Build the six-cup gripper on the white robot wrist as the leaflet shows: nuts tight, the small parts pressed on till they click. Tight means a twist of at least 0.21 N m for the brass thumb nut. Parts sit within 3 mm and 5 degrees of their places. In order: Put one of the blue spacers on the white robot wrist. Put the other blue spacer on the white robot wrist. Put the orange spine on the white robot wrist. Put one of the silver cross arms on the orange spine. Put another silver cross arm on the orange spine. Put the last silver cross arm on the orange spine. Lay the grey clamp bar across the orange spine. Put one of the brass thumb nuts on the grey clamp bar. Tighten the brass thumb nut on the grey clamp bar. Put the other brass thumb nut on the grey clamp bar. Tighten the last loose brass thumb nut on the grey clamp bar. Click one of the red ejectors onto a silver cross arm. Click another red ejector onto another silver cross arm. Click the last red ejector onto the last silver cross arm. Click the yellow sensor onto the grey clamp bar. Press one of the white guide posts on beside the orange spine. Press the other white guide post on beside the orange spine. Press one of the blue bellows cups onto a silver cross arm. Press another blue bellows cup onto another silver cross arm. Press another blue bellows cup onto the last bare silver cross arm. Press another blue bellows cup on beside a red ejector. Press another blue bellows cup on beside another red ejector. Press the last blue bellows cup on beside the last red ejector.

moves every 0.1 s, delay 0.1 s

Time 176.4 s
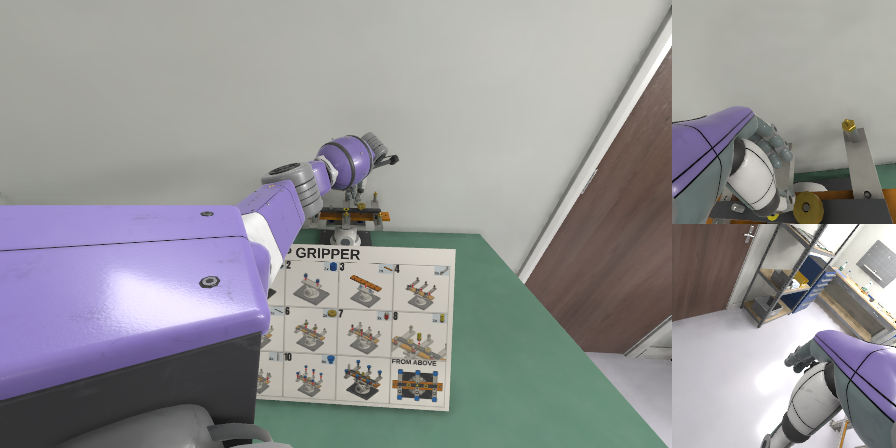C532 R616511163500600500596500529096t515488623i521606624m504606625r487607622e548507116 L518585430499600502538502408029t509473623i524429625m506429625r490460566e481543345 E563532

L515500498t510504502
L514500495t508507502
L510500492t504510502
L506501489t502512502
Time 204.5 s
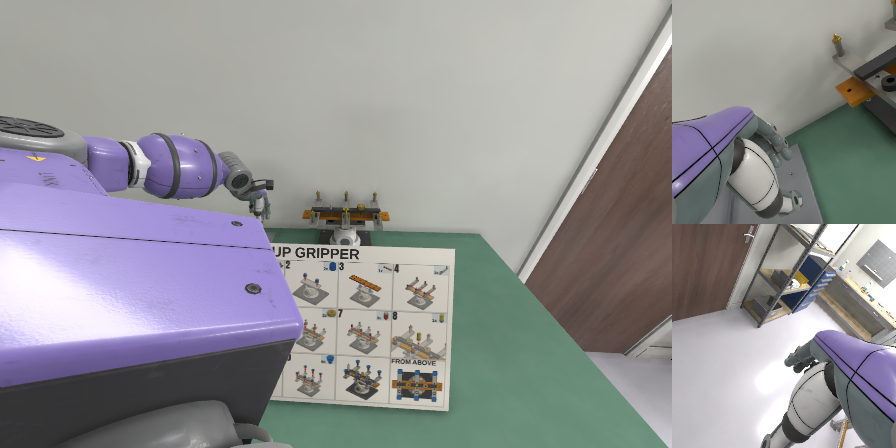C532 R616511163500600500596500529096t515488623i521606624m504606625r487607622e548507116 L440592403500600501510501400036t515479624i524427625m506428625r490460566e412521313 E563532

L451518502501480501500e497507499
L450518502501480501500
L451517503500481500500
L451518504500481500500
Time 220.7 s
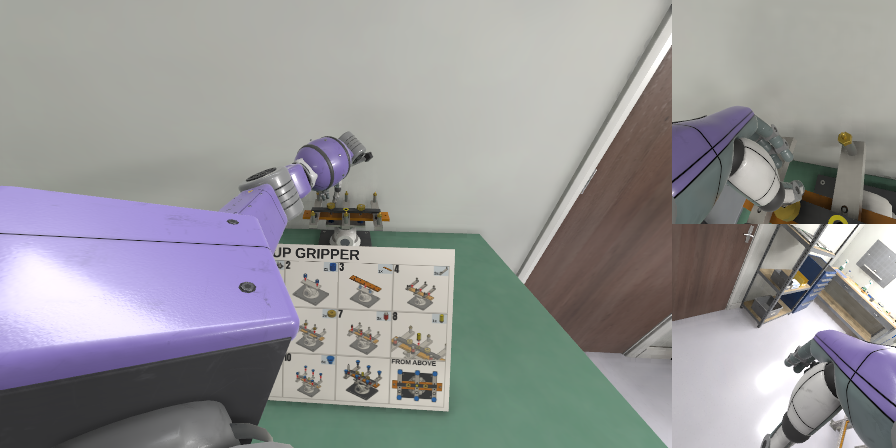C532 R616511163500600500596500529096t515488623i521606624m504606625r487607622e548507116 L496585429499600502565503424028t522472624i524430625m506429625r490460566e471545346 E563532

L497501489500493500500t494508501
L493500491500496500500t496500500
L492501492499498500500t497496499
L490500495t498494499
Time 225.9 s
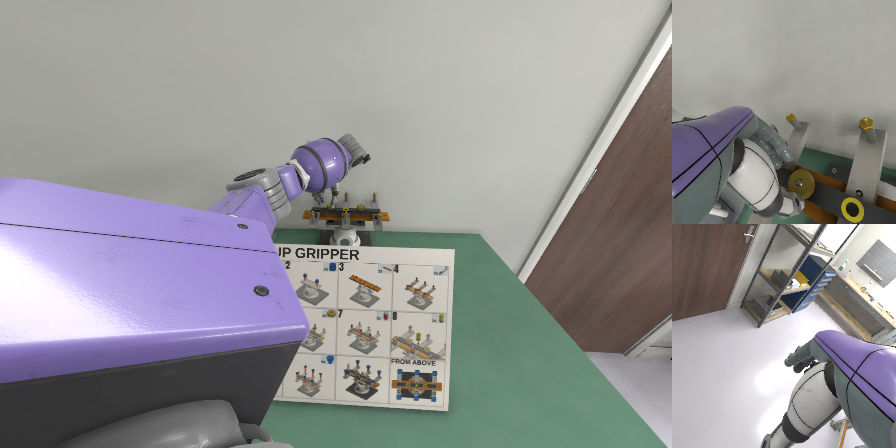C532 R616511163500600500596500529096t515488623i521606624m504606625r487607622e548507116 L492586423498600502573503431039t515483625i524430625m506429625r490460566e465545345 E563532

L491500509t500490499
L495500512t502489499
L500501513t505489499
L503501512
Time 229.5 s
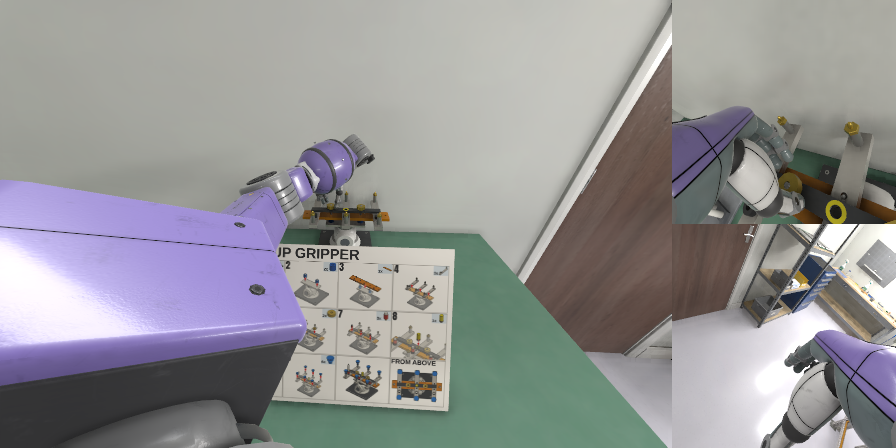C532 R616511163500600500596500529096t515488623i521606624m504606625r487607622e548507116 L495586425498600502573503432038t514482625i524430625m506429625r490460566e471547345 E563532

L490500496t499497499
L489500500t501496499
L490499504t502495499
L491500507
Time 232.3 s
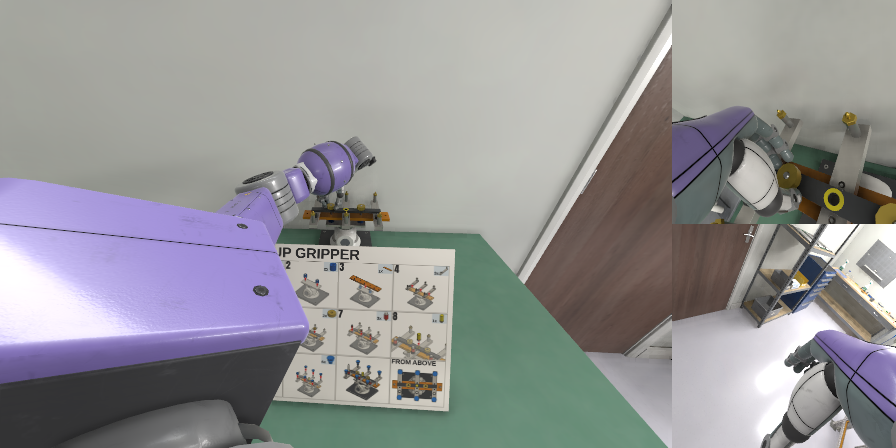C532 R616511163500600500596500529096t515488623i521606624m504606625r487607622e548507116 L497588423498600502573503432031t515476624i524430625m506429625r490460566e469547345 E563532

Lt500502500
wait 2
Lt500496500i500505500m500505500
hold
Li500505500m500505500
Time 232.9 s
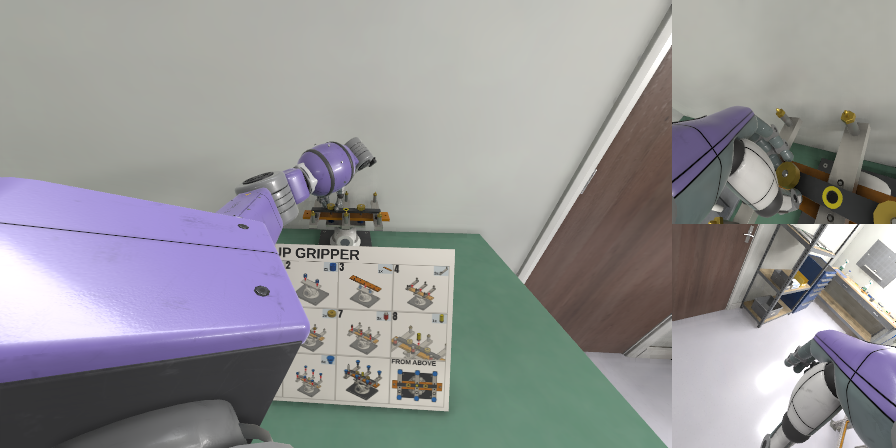C532 R616511163500600500596500529096t515488623i521606624m504606625r487607622e548507116 L497588423498600502573503432031t515476624i524431625m506430625r490460566e469547345 E563532

Lt500497500i500501500m500505500
L500500500m500505500
Lt500497501m500499500
L500500500500503500500t501491498i499507498m500505498r500500499
L500500500500508500500t502478493i498514496m500512495r500500497
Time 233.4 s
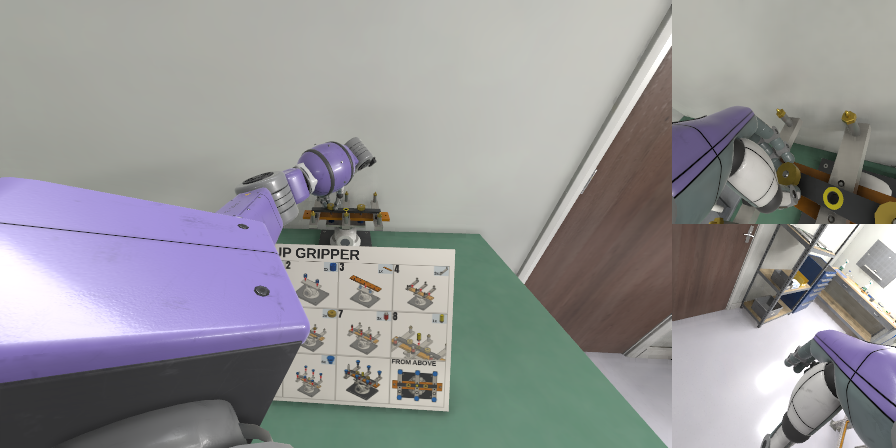C532 R616511163500600500596500529096t515488623i521606624m504606625r487607622e548507116 L497588423498600502573503432023t515473624i524433626m506435626r490460566e469547345 E563532

L500500500500519500500t503468486i497519494m499518492
L500500500500534500500t502475490i498515495m499513494r500500497
L500500500500546500500t502477491i498513496m500512495r500500497
L500500500499551500500m500511495r500500497
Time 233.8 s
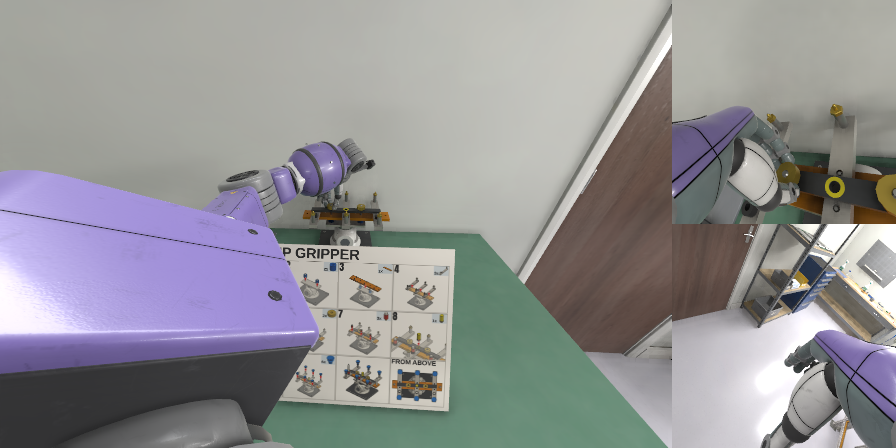C532 R616511163500600500596500529096t515488623i521606624m504606625r487607622e548507116 L497588423498600503552503415019t515470624i524435625m505437625r490460563e459545344 E563532

L500500499499550499500t503474490i498515495m500512494r500500497
L500500499499549499500t503471488i498517494m500514493r500499497
L500500499499546499500t503469487i497518494m500515493
L500500500500543499500t503470487r500499498
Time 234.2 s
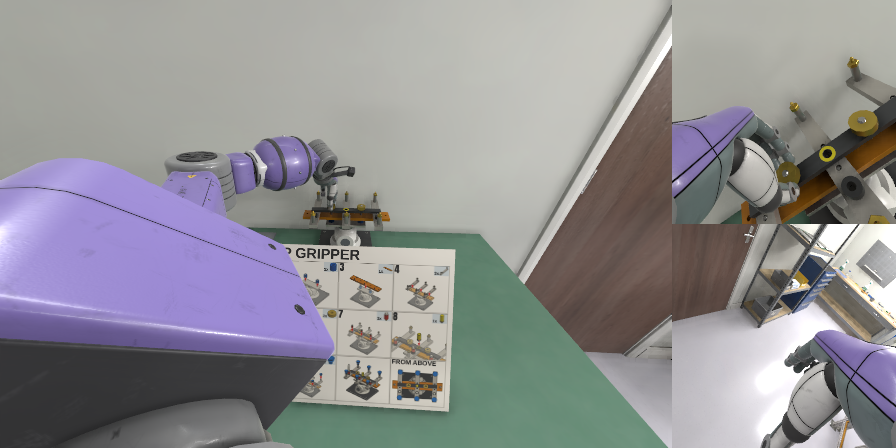C532 R616511163500600500596500529096t515488623i521606624m504606625r487607622e548507116 L497588423499600502483502401019t515470623i525435625m506437625r490459559e444535340 E563532

L500500500500542499500r500499498
L500500500500540500500
L500500501499540500500
L500500500500535500500r500499499
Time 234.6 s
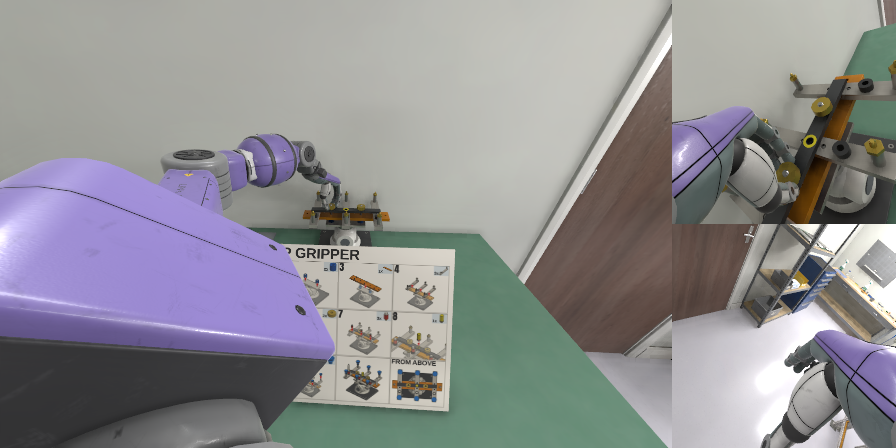C532 R616511163500600500596500529096t515488623i521606624m504606625r487607622e548507116 L496588423501600502430502428019t515470623i524435625m506437625r490458556e445536340 E563532

L501500499500522499500
hold
hold
L500500499500498501500t503473489i498516494m500513494
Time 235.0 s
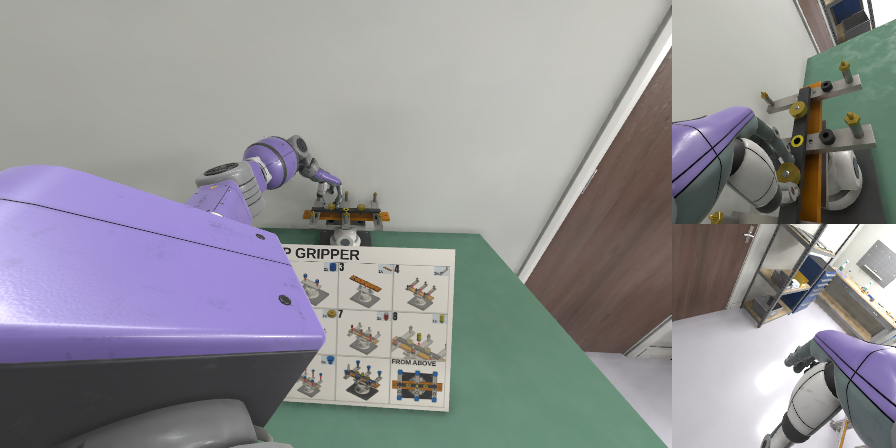C532 R616511163500600500596500529096t515488623i521606624m504606625r487607622e548507116 L496588423503600501411503455019t515470624i524436625m506437625r490457555e454542343 E563532

L500500499500496501500t501487496i499507498m500506498
L500500499500493501500t501500500i500499500m499500500
L500500499500489501500t500501500m500499500
L500500500500478501500t501501500i500498500m500499500
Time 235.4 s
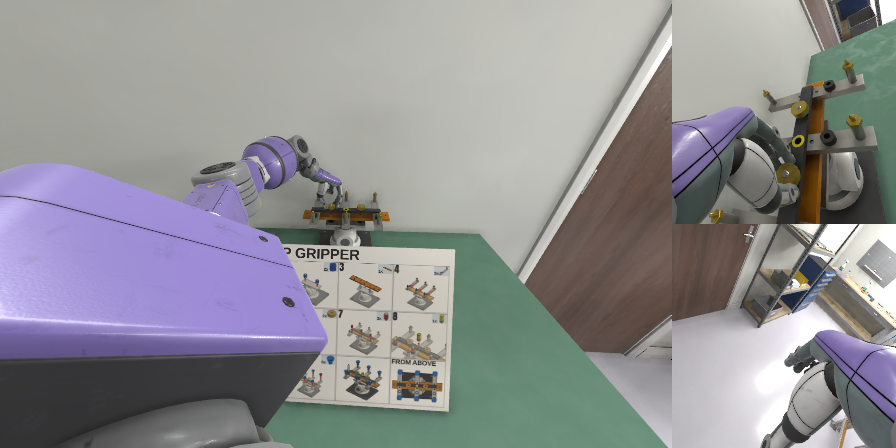C532 R616511163500600500596500529096t515488623i521606624m504606625r487607622e548507116 L496588423502600501413503451021t514472624i524435625m506436625r490457555e452541343 E563532

L500500499500467500500t501501500i500498500m500498500
L500500499500461500500t501503500i500496500m500497500
L500500499500460500500t501505500i500496500m500495500r500502505
L501501500500459500500t501504500m500495499r500501505
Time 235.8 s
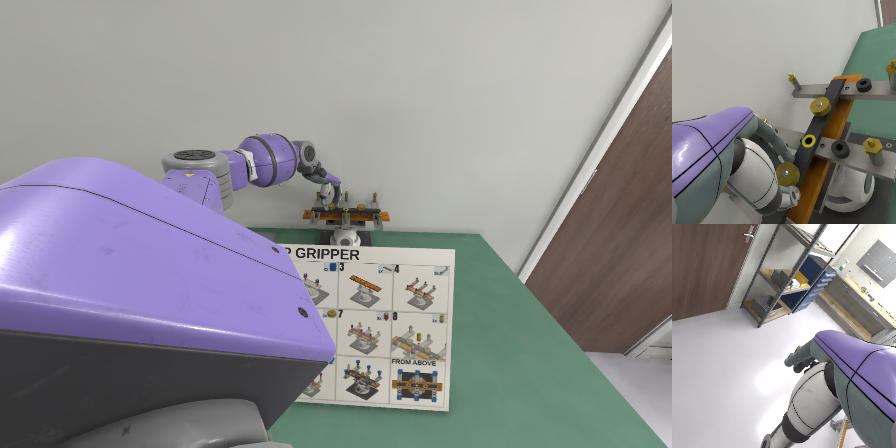C532 R616511163500600500596500529096t515488623i521606624m504606625r487607622e548507116 L496588423500600502440502420027t514474624i524432626m506432626r490457555e443535340 E563532

L501500500501456499500r500501506
L501500500501453499500m500499500r500501506
L501499501501451500500e527523510
L501500501500450500500t500500501r500501503
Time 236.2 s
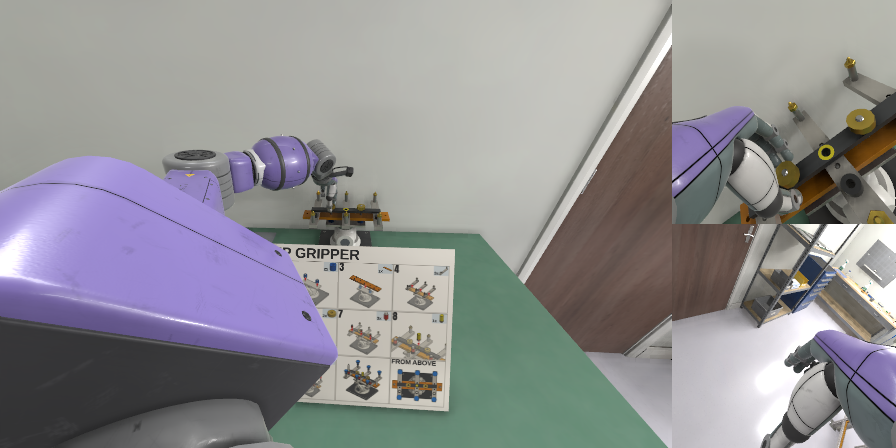C532 R616511163500600500596500529096t515488623i521606624m504606625r487607622e548507116 L496588422500600502497502400034t515478624i524429625m506428625r490459563e445537340 E563532

L502499501500450500500
L500501500500452501500m500501500
L501501499500455501500
L502501498499458501500
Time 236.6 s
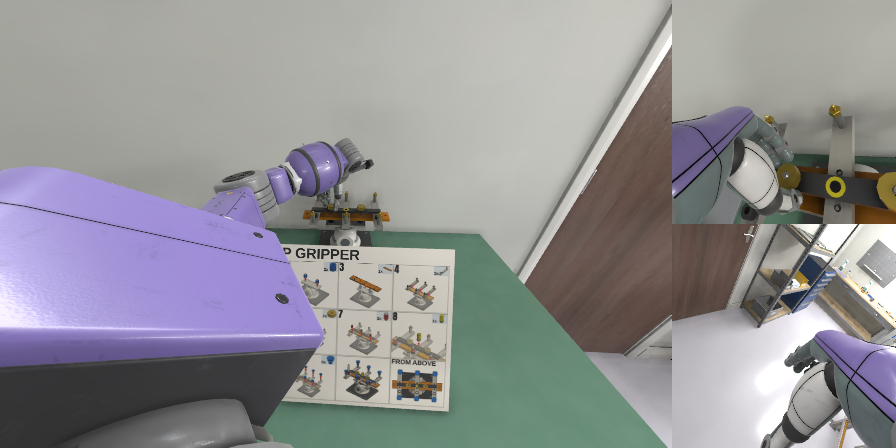C532 R616511163500600500596500529096t515488623i521606624m504606625r487607622e548507116 L496588423499600503562503422034t515478625i524429625m506429625r490460566e463547345 E563532

L502501498499473501500
hold
hold
hold
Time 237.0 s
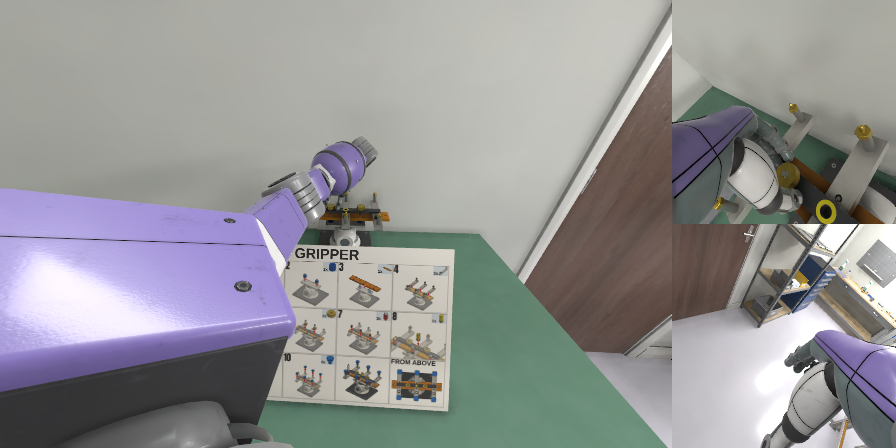C532 R616511163500600500596500529096t515488623i521606624m504606625r487607622e547507116 L497588423498600501588503453033t515478625i524429625m506429625r490460566e481547345 E563532

Lt500496500i500503500m500502500
L501500499t500494500i500506500m500504500
Lt500494499m500504500
Lt500494500m500504501
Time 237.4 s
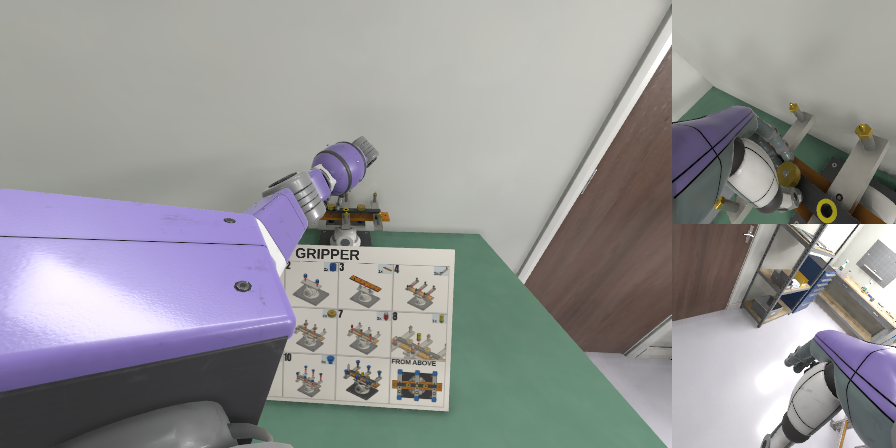C532 R616511163500600500596500529096t515488623i521606624m504606625r487607622e548507116 L497588423497600501588503452026t515473625i524433626m506432625r490460566e481547345 E563532

Lt500495500i499500500m500504500
Lt500501500m500505500
Lt500489497i499508498m500505498r500500499
Lt502478492i498514496m500510495r500500497
Lt502475491i498515496m500511495
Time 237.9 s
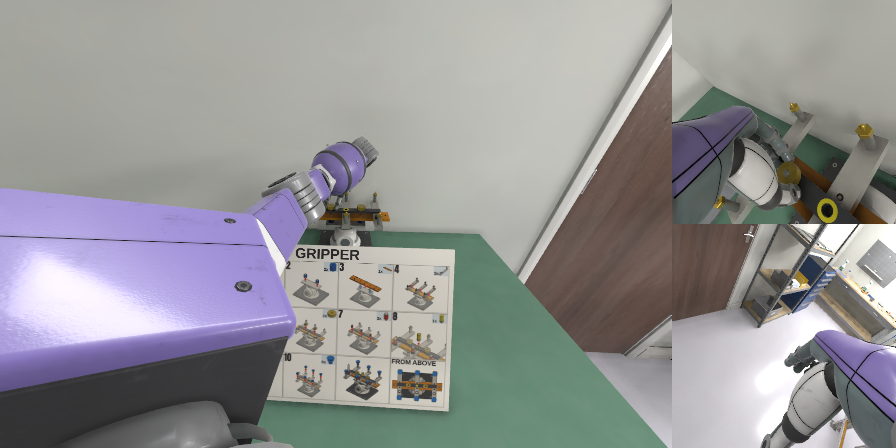C532 R616511163500600500596500529096t515488623i521606624m504606625r487607622e548507116 L497588423497600501588503452021t515471625i524434626m506435626r490460565e481547345 E563532

L501500500500505500500t502475491r500500497
L500500500500512500500r500500497
L499500500500529500500i498515495m500511495e453499501
L499500500500545500500r500500497
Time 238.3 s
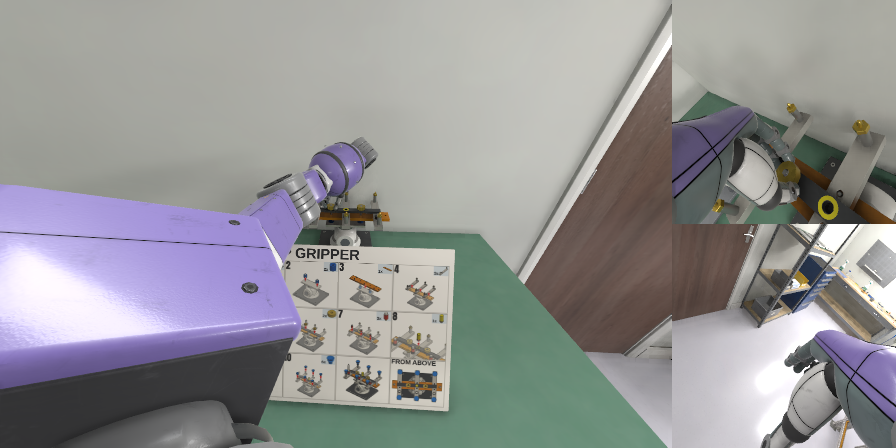C532 R616511163500600500596500529096t515488623i521606624m504606625r487607622e548507116 L497588423497600502581503442019t515469624i524435626m506436625r490460561e471548345 E563532

L499499499499553499500t503474490m500512495
L500499500499553499500t503471488i497516495m500513495r500499497
L501499500500537499500t502468486i496518494m500514494
L501499499500515499500t501467485i496519493m500514494
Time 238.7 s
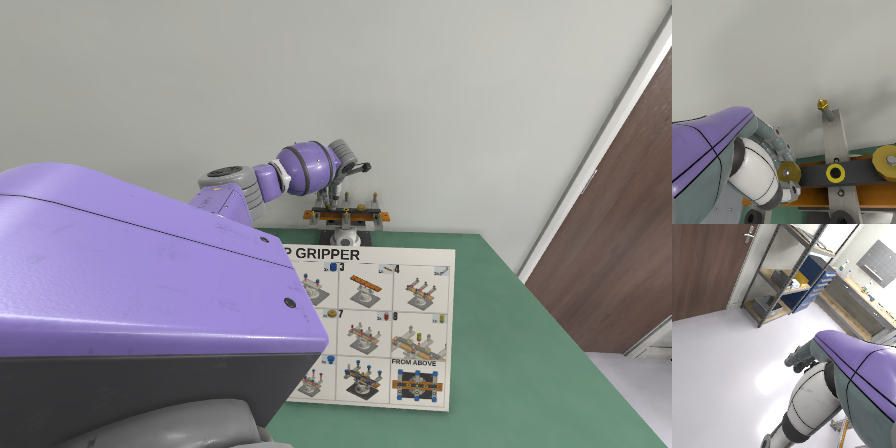C532 R616511163500600500596500529096t515488623i521606624m504606625r487607622e548507116 L497588422498600502530503405019t517470624i525435626m506437625r490460558e452542343 E563532

L502499500r500499499
Lt499468486
L502499500500503500500
L502500500500521500500r499499499
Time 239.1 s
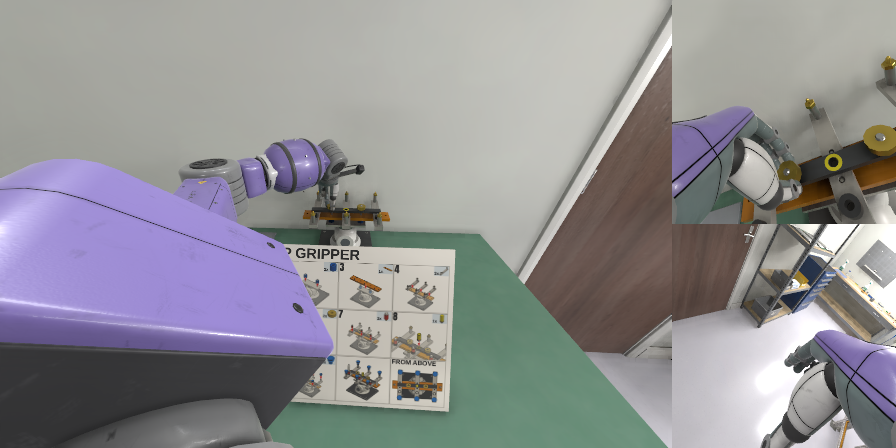C532 R616511163500600500596500529096t515488623i521606624m504606625r487607622e548507116 L496588422499600502517503402018t519469624i524434626m506437625r490458556e449539342 E563532

L502500500499541500500
L502500500499548499500t498468486
L502500500499544499500
L502499500500538499500t493468486i498521493
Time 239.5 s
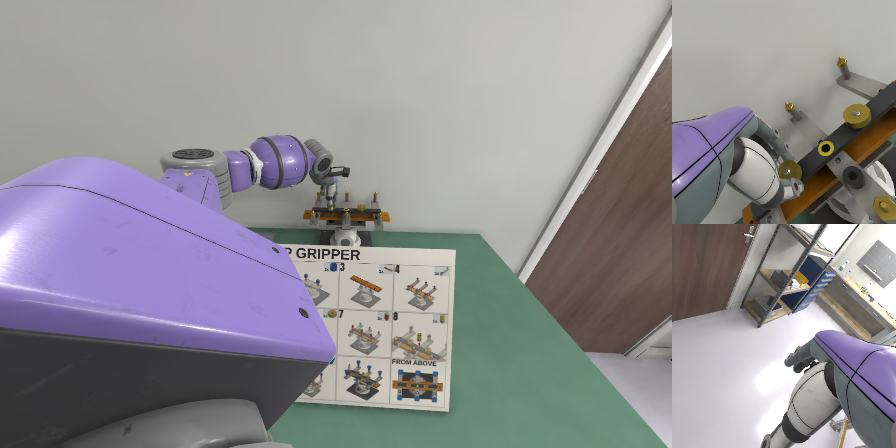C532 R616511163500600500596500529096t515488623i521606624m504606625r487607622e548507116 L496588423500600502473502404018t522468624i523434626m505437625r489457556e443534339 E563532

L501499500501523499500
L501499499500509499500t490469486
hold
Lt489468485i497519493
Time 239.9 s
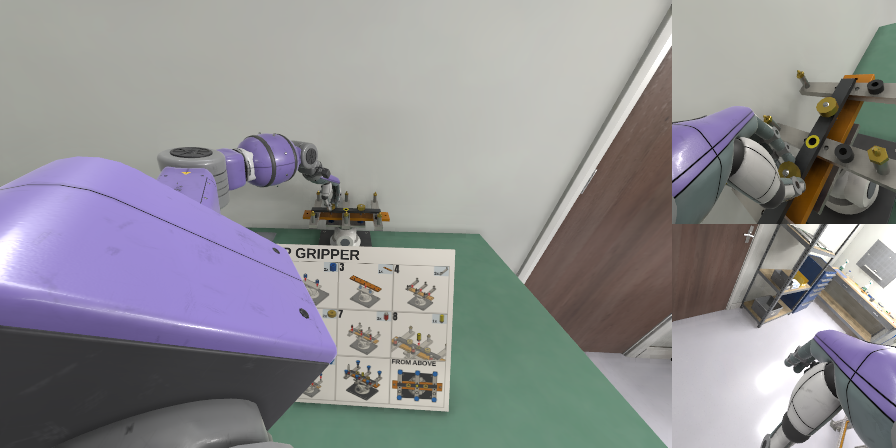C532 R616511163500600500596500529096t515488623i521606624m504606625r487607622e548507116 L496588423501600502442502419017t523468624i524435626m506437625r489457556e443534339 E563532

L502499499500504500500
L501499499500515500500t488468485
L501499499500527500500
L501499500500533500500t487468485
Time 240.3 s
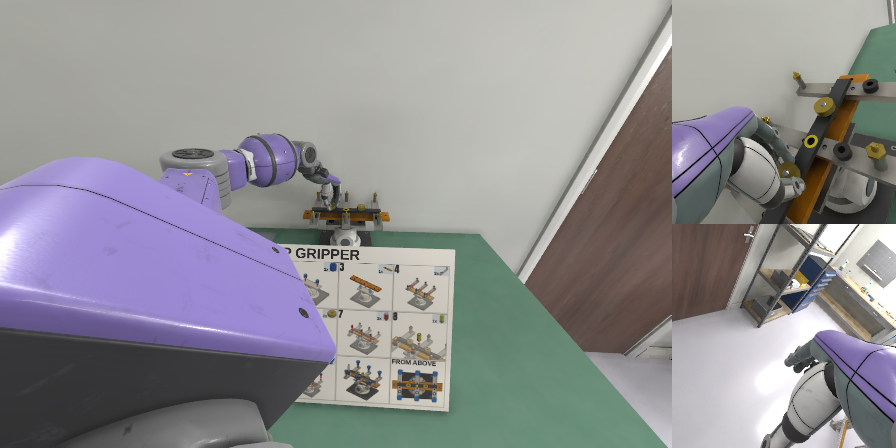C532 R616511163500600500596500529096t515488623i521606624m504606625r487607622e548507116 L496588423501600502435502424017t523468624i524435626m506437625r489457556e444535340 E563532

L500499500500531500500
L500499500500519500500t485468485i498515495m500515493
L497499502i499509497
L496499503500502500500
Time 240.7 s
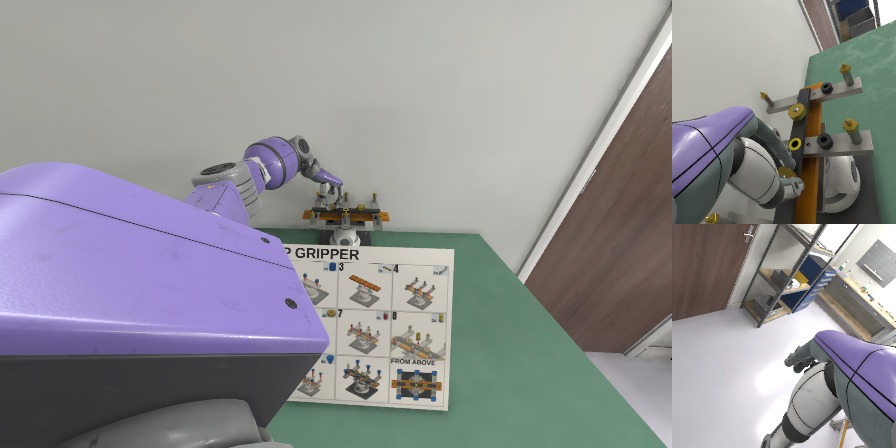C532 R616512163500600500596500529096t515488623i521606624m504606625r487607622e547507116 L497588422502600501412502453013t522468624i524442624m506437625r489457556e453542343 E563532

hold
Lt486470485i498507497m501516492
L497499504501499501500t493478491i499505498m501512495
L497499504501497501500t496494498i500501500m500504499
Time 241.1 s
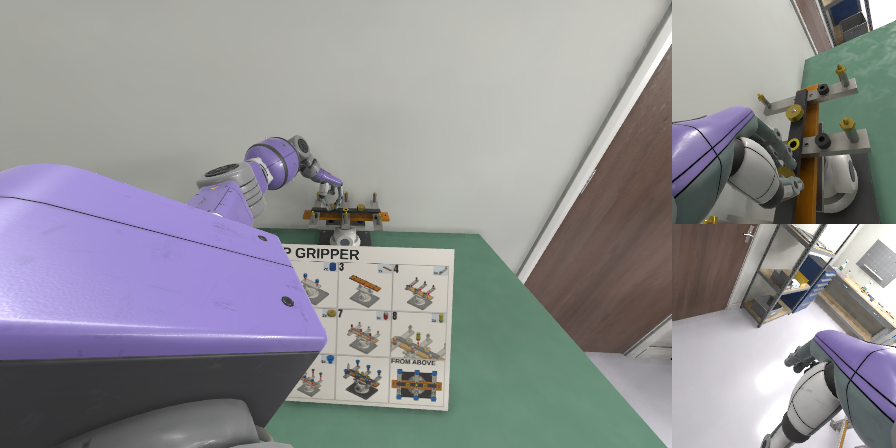C532 R616511163500600500596500529096t515488623i521606624m504606625r487607622e547507116 L497588422503600500411502455013t521467624i524442624m505436625r489457556e454542344 E563532

L496499503501495501500t500501500i500499500m499500500
L496499503501493501500t499501500i500499500m499498500
L497499502500488501500t498501500i500499500m499498500
L497500501500476501500t497501500i500499500m499498500
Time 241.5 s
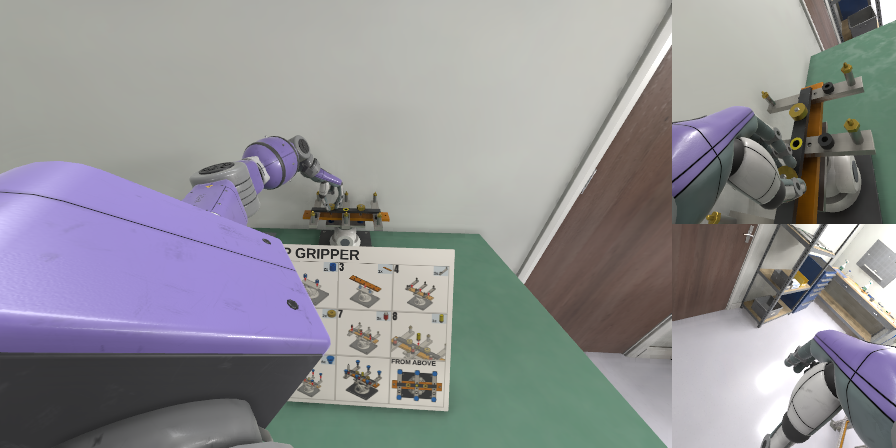C532 R616511163500600500596500529096t515488623i521606624m504606625r487607622e548507116 L497588422502600501413502450018t524470624i525440624m505435625r489457556e452541343 E563532

L497500500500465501500t496506500i500493500m500494500r500501502
L498500500500461500500t493508500i499490500m501494500r500501505
L499501500501460500500t494506500i498490500m502495500r501503506
L501501500501459500500t496502500m501499500r501502506
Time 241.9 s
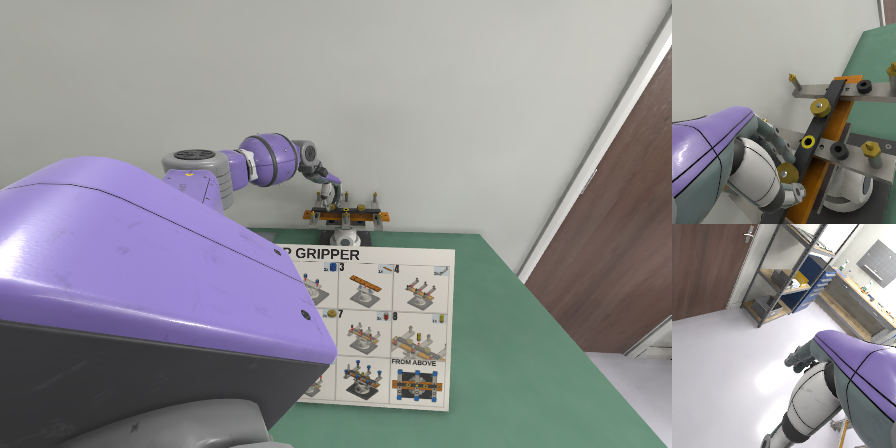C532 R616511163500600500596500529096t515488623i521606624m504606625r487607622e548507116 L497588422501600501441501419030t519475624i525432625m505429625r489458558e443535340 E563532

L501500500501456500500i499499501m501501500r500501505
L501500500501453500500i500502501m500502500
L501499500501451500500r500499502e527525510
L501499500501451500500
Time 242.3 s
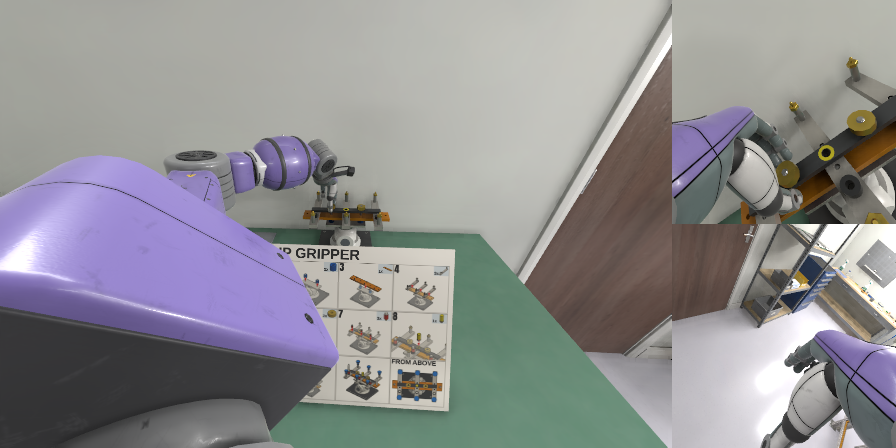C532 R616511163500600500596500529096t515488623i521606624m504606625r487607622e548507116 L497588422500600502500502400034t515478624i523428626m506429626r490460565e446537341 E563532

L502499501500451500500
L501501500499458501500
L501501499499477501500
L500501498500492501500
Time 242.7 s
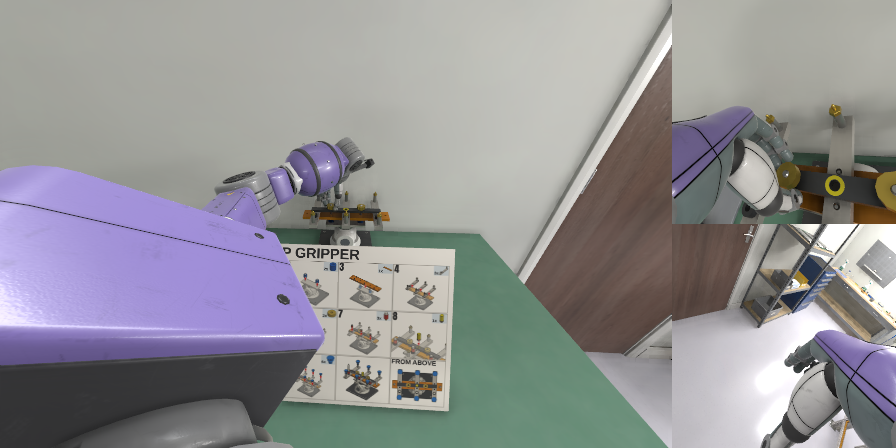C532 R616511163500600500596500529096t515488623i521606624m504606625r487607622e547507116 L497588423499600502561502421033t515477624i524429626m506429626r490459566e463547344 E563532

hold
L500501499
hold
Lt500499500i500503500m500502500
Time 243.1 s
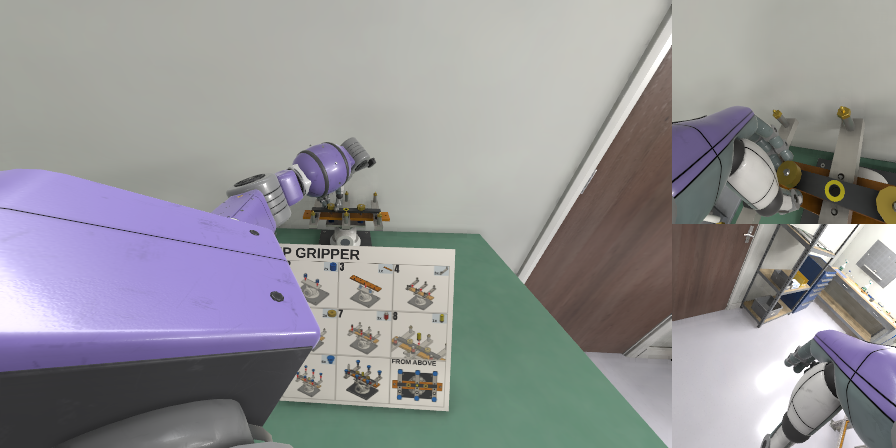C532 R616511163500600500596500529096t515488623i521606624m504606625r487607622e548507116 L497588422498600502567503426033t515477624i524429626m506429626r490459566e465548345 E563532

Lt500495500i500506500m500505500
L500500501i500506500m500505500
Lt499496500i500501500m500506500
Lt499496500i500500499m500506500
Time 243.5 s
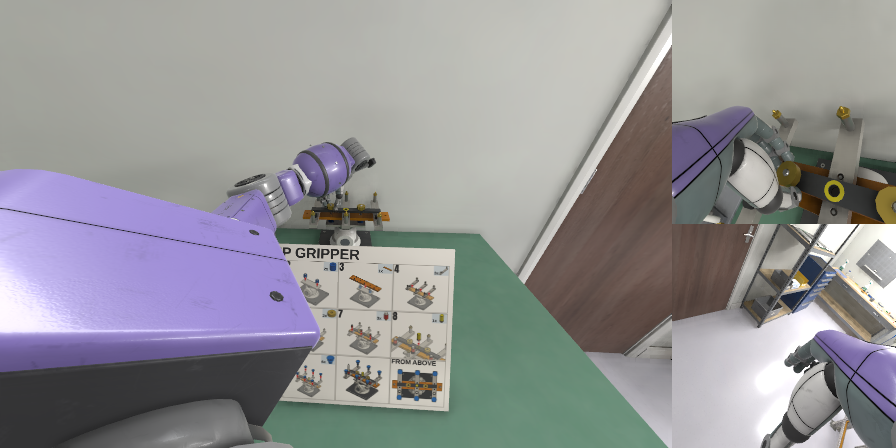C532 R616511163500600500596500529096t515488623i521606624m504606625r487607622e548507116 L497588422498600502567503426026t516474624i524432626m506433626r490459566e466548345 E563532

Lt500496500m500500499
Lt500501500i500502500m500502499
L501500500500505500500t501490497i499508499m500508497r500500499
L501500500500511500500t502478492i498514496m500515494r500500497
L501500500500521500500t503468487i498518494m499518492
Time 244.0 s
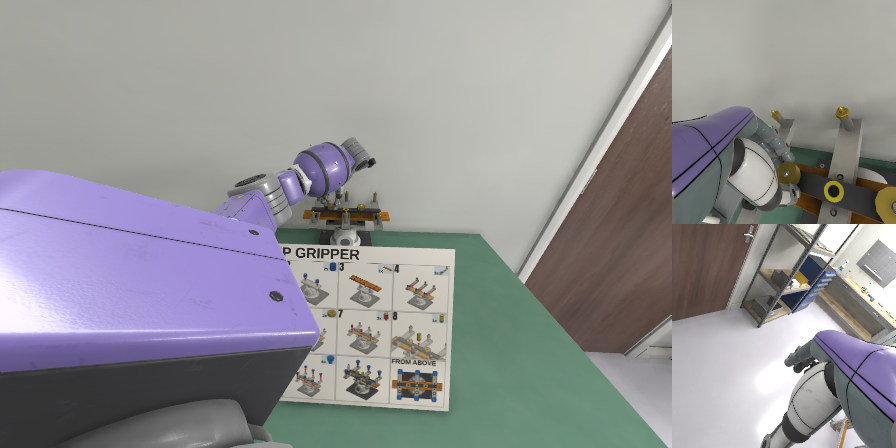C532 R616511163500600500596500529096t515488623i521606624m504606625r487607622e548507116 L497588423498600502565503424022t515471624i524433626m506435626r490459565e465547345 E563532

L501500500500530500500t503468486i498518494m499518492r500500497
L501500501500535500500r500500497
L501500501499536499500t499469486m501515493
L502499501500525499500t496469486r500500497
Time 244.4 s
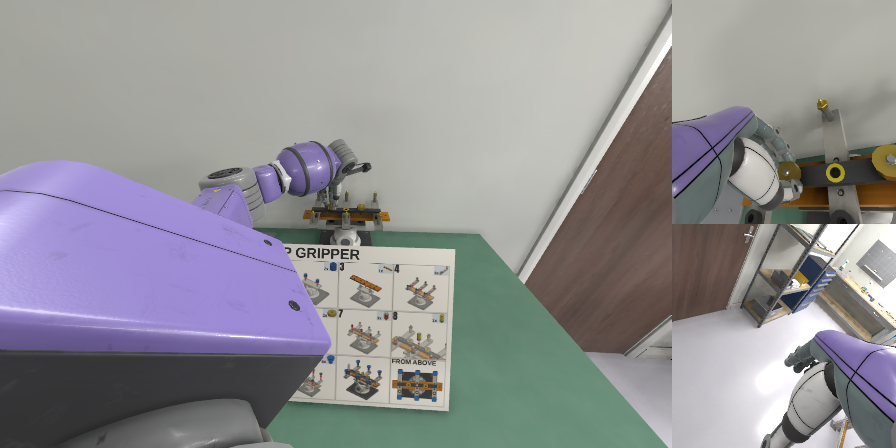C532 R616511163500600500596500529096t515488623i521606624m504606625r487607622e548507116 L497588423498600502532503405017t521469624i525435625m504439625r490459561e453543343 E563532

L503499501500512499500t492470487
Lt490470487r500499497
hold
L502500500500502499500t489470486r500499498
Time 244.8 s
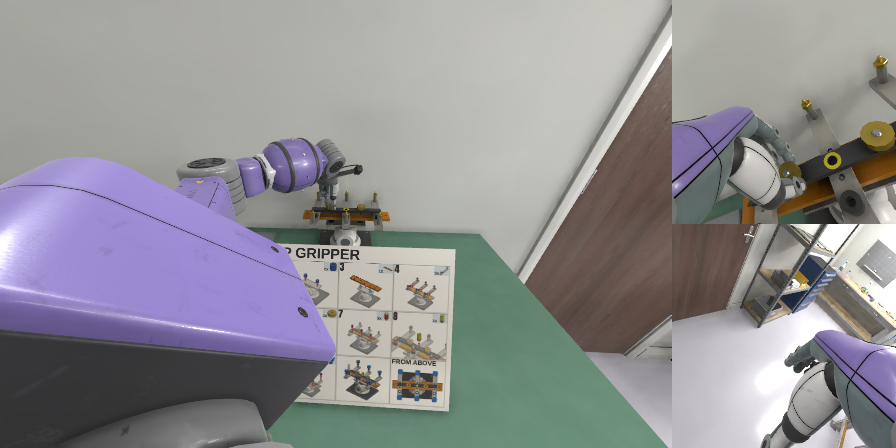C532 R616511163500600500596500529096t515488623i521606624m504606625r487607622e548507116 L496588423499600502511502401016t524469624i524435625m504439625r490459558e448539341 E563532

L502500500500518499500
L502501500499537500500
L501500500500536500500t488470486i497516494m501515493r500499499
L499499501501519499500t487472487i497513495m502518492
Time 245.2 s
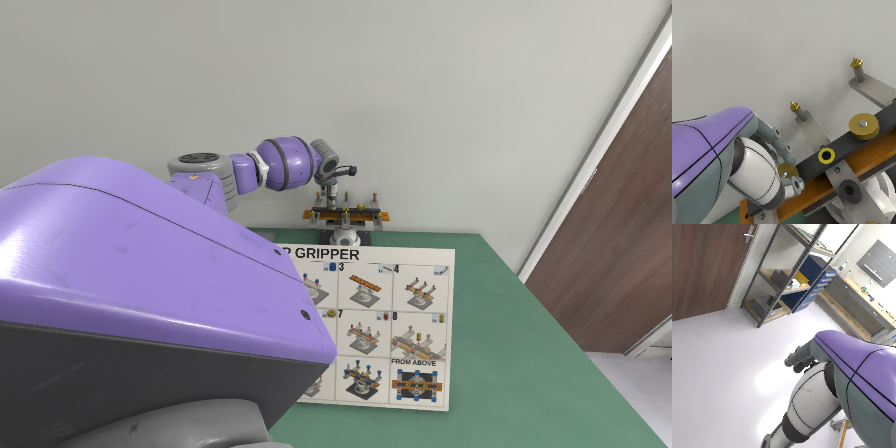C532 R616511163500600500596500529096t515488623i521606624m504606625r487607622e547507116 L497588423499600502487502401015t523467623i525438625m504437625r490458556e444536340 E563532

hold
Lt483473487i498512496m501519491
Lt489474488i499507497m499518491
Lt495488496i499502499m500509496
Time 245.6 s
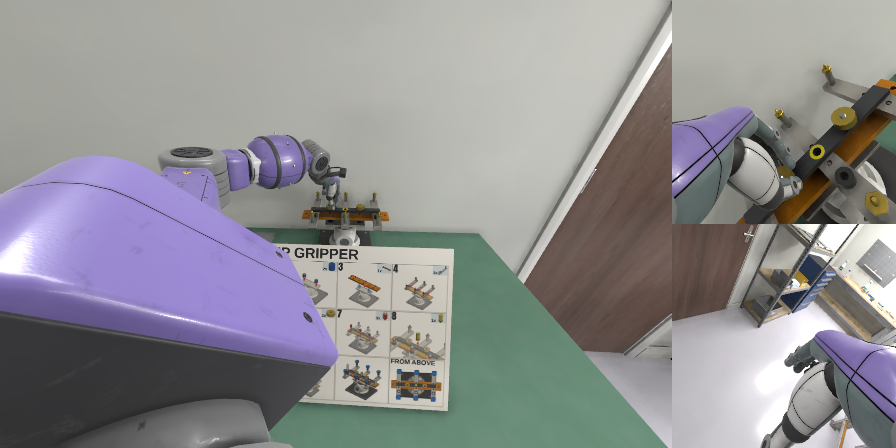C532 R616511163500600500596500529096t515488623i521606624m504606625r487607622e547507116 L498588422501600502471503404012t520466623i523442623m507436626r490457555e443534340 E563532

Lt502500500i500498500m501501500
Lt501501500i500498500m499500500
Lt500502500i500498500m500499500
L496500501i500498500m500499499
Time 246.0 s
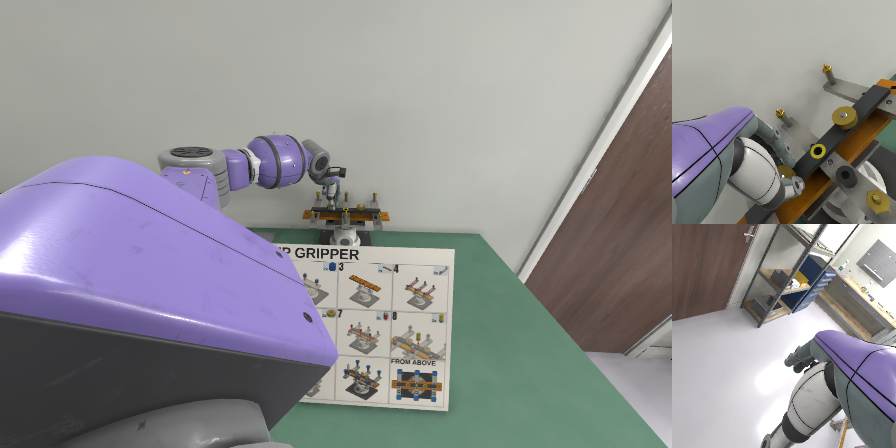C532 R616511163500600500596500529096t515488623i521606624m504606625r487607622e547507116 L498588423501600502470503405016t523468623i524439624m507434626r490457555e443534340 E563532

Lt498503500i500498500m500498499
Lt494510501i500491501m500493500r500502504
Lt491512501i500488501m500495500r500501505
Lt492509501i500491501r500500507
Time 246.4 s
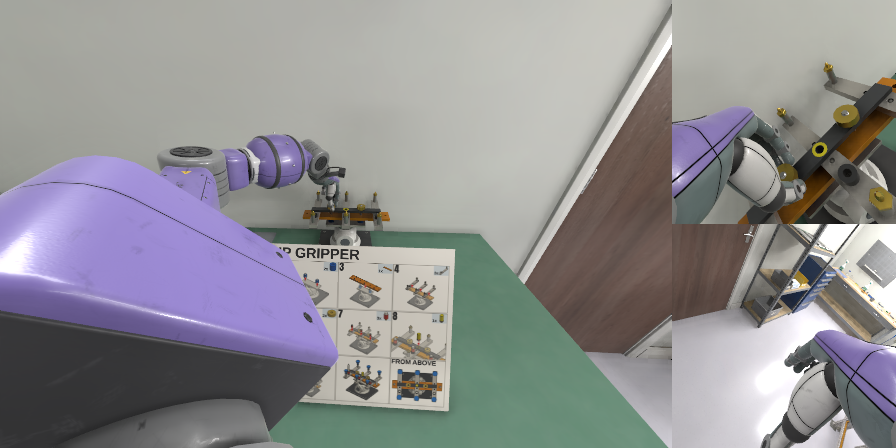C532 R616511163500600500596500529096t515488623i521606624m504606625r487607622e548507116 L497588423501600502470503405025t522472623i524435624m507430626r490458556e443534339 E563532

Lt497503501i500498501r500501506
L503495500500498500500t499499500r500501505
L509488500500495500500r500501503
L512487500499492500500t500499500
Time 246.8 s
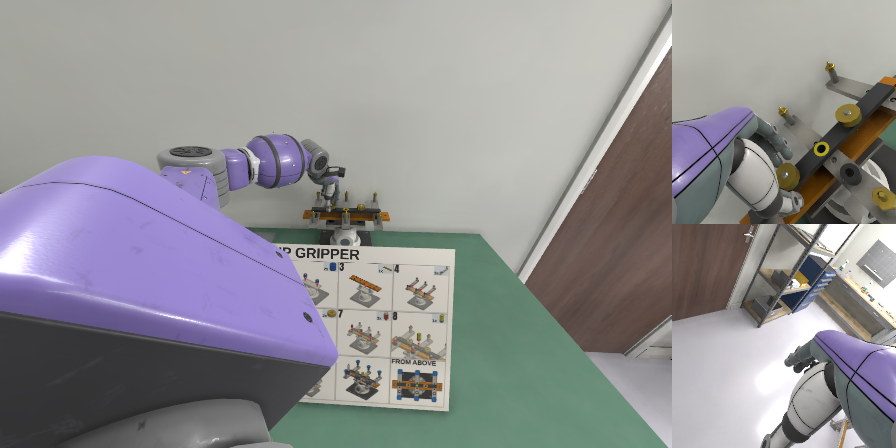C532 R616511163500600500596500529096t515488623i521606624m504606625r487607622e548507116 L497587423501600503471503404038t515480625i524427626m507427626r490459565e443534340 E563532

L513489499500489500500
L511492500500487500500
L511494500500486500500
L511497500500486500500
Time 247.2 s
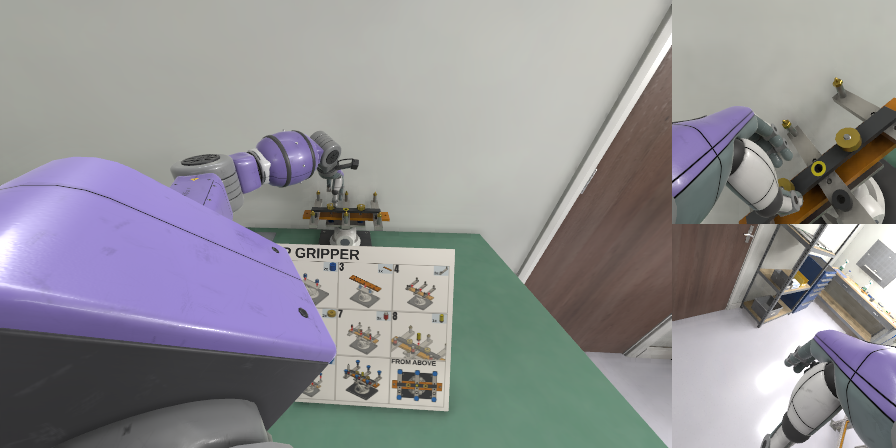C532 R616511163500600500596500529096t515488623i521606624m504606625r487607622e548507116 L502583423501600502486502401037t515479625i524428626m507427626r490460566e447538341 E563532

L512498499500487501500e518509505
L512499498500487501500
L512498499500487500500
L511500499500487500500
